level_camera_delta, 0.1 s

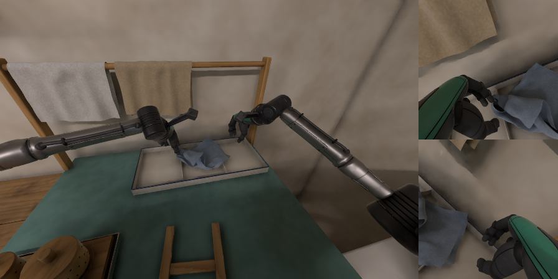R 114 318 517, -9 98 18, -41 -20 89, 31, tips 15 24 125, 24 70 126, 7 69 125, -10 41 66, -21 39 60. L -119 334 453, 19 97 18, 34 11 -93, 30, tips 15 -25 124, 23 -69 126, 6 -69 125, -10 -40 66, -21 -39 60. Base. Head -6 26. Camera 424, 1 55 84, 100 -1 0

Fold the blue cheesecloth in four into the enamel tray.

R521498499498503498501t500500500i500500500m500500500r500500500l499500500 L521502496502484502501t500500500i500500500m500500500r500500500l501500500 B500500500
